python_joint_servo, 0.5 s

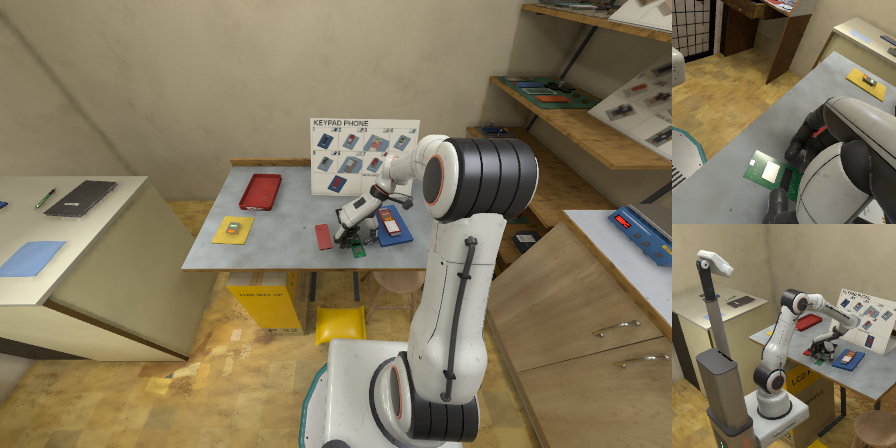R joints -1 26 103 6 92 -144, 482 112 0, -22 -6 -97, -28 96 0, 24, tips 24 35 155, 24 98 157, 9 63 100, -14 57 87, -31 57 80. Torso joints 489. Base. Head 3 49. Camera 20 161 650, 65 3 -76, 5 -100 0
arm.servo_j([-0.009, 0.454, 1.796, 0.101, 1.601, -2.507])
arm.gripper.move(0.024)
arm.move_thumb(0.024, 0.035, 0.155)
arm.move_index(0.024, 0.098, 0.157)
arm.move_middle(0.009, 0.063, 0.100)
arm.move_ring(-0.014, 0.057, 0.087)
arm.move_little(-0.031, 0.057, 0.080)
torso.move(0.489)
base.move(0.000, 0.000, 0.000)
head.move(0.052, 0.856)

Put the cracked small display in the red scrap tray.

arm.servo_j([0.002, 0.405, 1.746, 0.037, 1.718, -2.509])
arm.gripper.move(0.017)
arm.move_thumb(0.024, 0.039, 0.153)
arm.move_index(0.024, 0.095, 0.155)
arm.move_middle(0.009, 0.061, 0.104)
arm.move_ring(-0.014, 0.057, 0.092)
arm.move_little(-0.031, 0.057, 0.083)
